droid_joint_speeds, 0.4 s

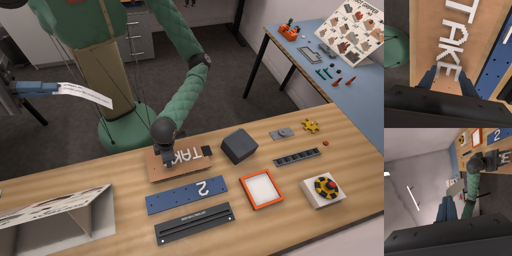R joints 65 79 -61 124 -38 31 35, 664 -262 486, 34 92 -20, -7 -19 -98, 0. L joints 48 14 -57 88 47 -104 126, 782 -57 65, 1 0 -100, 93 -36 1, 53. Torso joints 769. Camera 1111 -220 823, -43 37 -83, 61 79 4

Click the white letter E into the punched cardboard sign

[0.00, 0.00, 0.00, 0.00, 0.00, 0.00, 0.00, 1.00, -0.02, 0.00, -0.01, 0.02, -0.01, 0.00, 0.02, 0.60, 0.000]
